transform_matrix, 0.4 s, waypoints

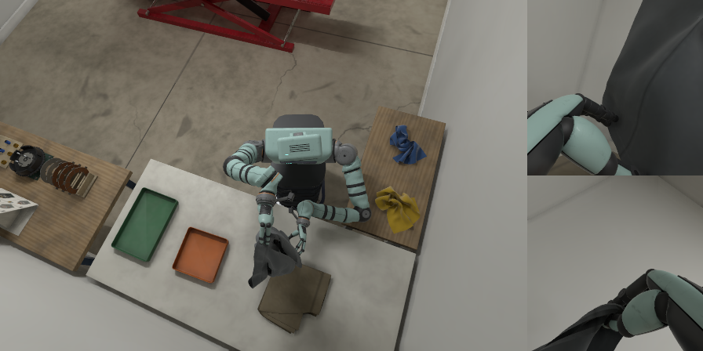R 639 -100 654, 85 -6 -53, 53 -4 85, 0, tips 12 34 105, 18 40 105, 3 40 105. L 589 -32 169, 69 -67 -27, -70 -54 -46, 72, tips 13 4 104, 17 -79 107, 3 -83 105. Base. Camera 770 -8 1580, -35 -11 -93, -5 99 -10
right matrix: 0.075 0.529 0.845 0.639 0.997 -0.041 -0.063 -0.100 0.001 0.847 -0.531 0.654; gripper: 0.000; thumb: 0.012 0.034 0.105; index: 0.018 0.040 0.105; middle: 0.003 0.040 0.105
left matrix: -0.161 -0.704 0.692 0.589 -0.507 -0.543 -0.670 -0.032 0.847 -0.458 -0.270 0.169; gripper: 0.072; thumb: 0.013 0.004 0.104; index: 0.017 -0.079 0.107; middle: 0.003 -0.083 0.105
base: 0.000 0.000 0.000

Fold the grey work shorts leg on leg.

right matrix: 0.075 0.529 0.845 0.638 0.997 -0.041 -0.063 -0.100 0.001 0.848 -0.530 0.655; thumb: 0.017 0.069 0.084; index: 0.014 0.017 0.091; middle: 0.004 0.028 0.098
left matrix: -0.161 -0.704 0.692 0.589 -0.507 -0.543 -0.670 -0.032 0.847 -0.459 -0.269 0.169; index: 0.017 -0.083 0.105
